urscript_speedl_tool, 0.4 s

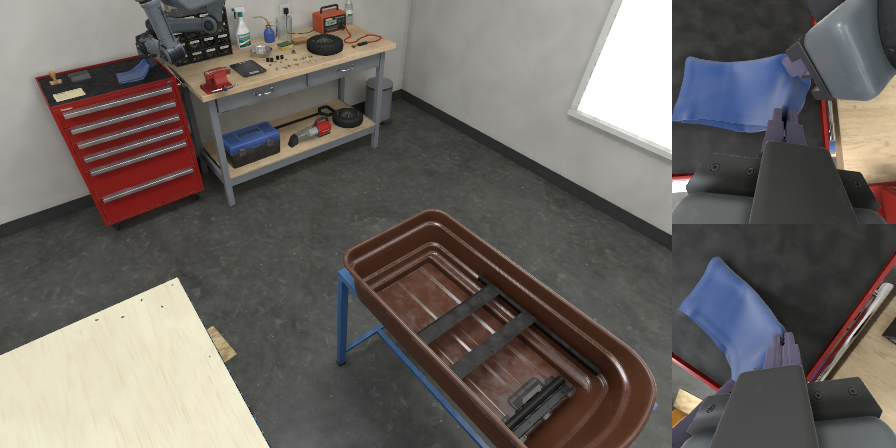R -1108 998 2554, -43 90 8, 19 0 98, 4. L -1075 990 2469, -28 76 59, 91 0 42, 8. Base. Camera 2049, 0 68 74, 100 0 0

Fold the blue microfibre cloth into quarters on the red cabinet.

speedl(in_tool([0.055, 0.038, -0.172, -0.03, -0.02, 0.06]), a=5) # right
rq_move(251) # right
speedl(in_tool([0.157, 0.035, -0.144, -0.06, 0.00, 0.07]), a=5) # left
rq_move(237) # left
set_base([0.000, 0.000, 0.000])
